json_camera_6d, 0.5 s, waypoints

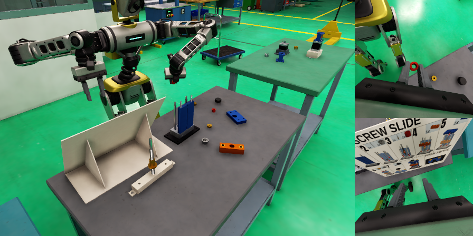R -316 -87 886, 9 89 45, -75 36 -56, 45. L -21 -210 1303, -10 29 95, 99 -8 13, 21. Base. Camera 703, 0 -84 -55
{"right": {"position": [-0.316, -0.087, 0.886], "rotation": [0.656, 0.290, -0.697, -0.750, 0.359, -0.556], "gripper": 0.045}, "left": {"position": [-0.021, -0.210, 1.303], "rotation": [-0.118, -0.952, 0.283, 0.988, -0.084, 0.129], "gripper": 0.021}, "base": [0.000, 0.000, 0.000]}

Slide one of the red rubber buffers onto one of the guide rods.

{"right": {"position": [-0.317, -0.087, 0.886], "rotation": [0.659, 0.285, -0.696, -0.746, 0.361, -0.559], "gripper": 0.045}, "left": {"position": [-0.022, -0.210, 1.302], "rotation": [-0.118, -0.952, 0.282, 0.988, -0.084, 0.128], "gripper": 0.000}, "base": [0.000, 0.000, 0.110]}
